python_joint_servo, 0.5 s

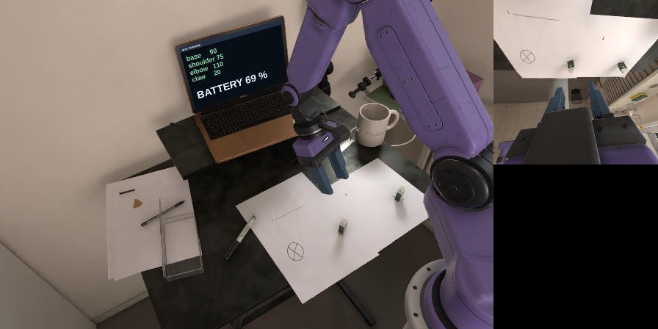R joints 32 -41 41 118 -5 49 -3, 341 -48 140, -46 -13 -88, 28 -96 0, 46. Camera -29 309 737, 63 -27 -73, -48 -87 -9
arm.servo_j([0.551, -0.707, 0.717, 2.065, -0.079, 0.858, -0.058])
arm.gripper.move(0.046)

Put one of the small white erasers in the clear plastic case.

arm.servo_j([0.416, -0.661, 1.074, 1.810, -0.157, 1.034, -0.060])
